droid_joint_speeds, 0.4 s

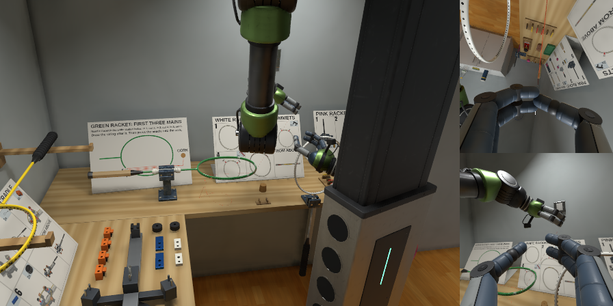R joints -95 -40 95 -122 -71 -146, 293 -115 1112, 96 -3 29, -3 -100 0, 29, tips 0 -24 145, 12 22 146, -12 22 146. L joints -35 8 98 26 -50 -138, 462 -217 1152, -20 -81 -56, 98 -18 -8, 0, tips 0 5 128, 12 -5 130, -12 -4 130. Torso joints 845. Base. Camera -555 660 1561, 79 -45 -42, -49 -87 3

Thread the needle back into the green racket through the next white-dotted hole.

[0.00, 0.00, 0.00, 0.00, 0.00, 0.00, 0.77, 0.000, 0.000, 0.000, 0.000, 0.000, 0.000, 0.000, 0.000, 0.000, -0.03, 0.03, 0.02, -0.04, -0.04, 0.06, 1.00, 0.000, 0.000, 0.000, 0.000, 0.000, 0.000, 0.000, 0.000, 0.000, 0.000, 0.000, 0.000, 0.000]
